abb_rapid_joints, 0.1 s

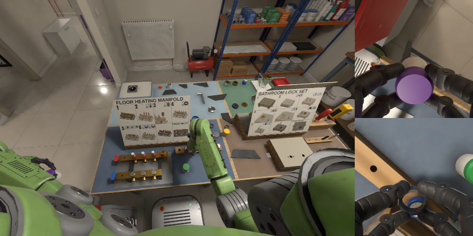R joints -11 -34 61 75 135 127 13, 398 -136 98, 1 -1 -100, -69 72 -2, 7, tips 20 -11 145, 18 12 145, -18 12 145, -18 -12 145. L joints 59 -17 83 43 126 140 -81, 300 558 208, 0 0 -100, 86 51 0, 21, tips 18 19 145, 18 -18 145, -18 -17 145, -18 18 145. Torso joints 848. Base. Head -6 54. Camera 104 -6 844, 58 -6 -81, -10 -100 0
T_ROB_R: MoveAbsJ [-11.3,-34.3,61.2,75.2,134.6,126.5,12.7], vmax, fine, tool0;
T_ROB_R: g_MoveTo 7.0;
T_ROB_R: Set_thumb [19.5,-11.3,144.7];
T_ROB_R: Set_index [18.4,11.7,144.9];
T_ROB_R: Set_middle [-18.4,11.6,145.2];
T_ROB_R: Set_ring [-18.4,-12.1,145.0];
T_ROB_L: MoveAbsJ [58.6,-16.6,82.6,42.5,126.2,139.6,-81.4], vmax, fine, tool0;
T_ROB_L: g_MoveTo 21.5;
T_ROB_L: Set_thumb [18.2,19.2,145.4];
T_ROB_L: Set_index [18.4,-18.3,145.1];
T_ROB_L: Set_middle [-18.4,-17.2,145.0];
T_ROB_L: Set_ring [-18.4,17.8,145.2];
Set_torso [847.5];
Set_base [0.0,0.0,0.0];
Set_head [-5.7,54.4];

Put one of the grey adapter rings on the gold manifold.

T_ROB_R: MoveAbsJ [-20.6,-38.2,62.5,78.9,133.7,128.9,14.1], vmax, fine, tool0;
T_ROB_R: g_MoveTo 0.0;
T_ROB_R: Set_thumb [18.5,-6.5,142.7];
T_ROB_R: Set_index [18.4,2.9,141.5];
T_ROB_R: Set_middle [-18.4,2.5,141.7];
T_ROB_R: Set_ring [-18.4,-2.6,140.8];
T_ROB_L: g_MoveTo 6.6;
T_ROB_L: Set_thumb [16.3,1.2,137.5];
T_ROB_L: Set_index [27.4,6.7,133.1];
T_ROB_L: Set_middle [-9.4,5.9,134.0];
T_ROB_L: Set_ring [-9.4,-6.1,134.2];
Set_base [0.0,-0.1,0.0];
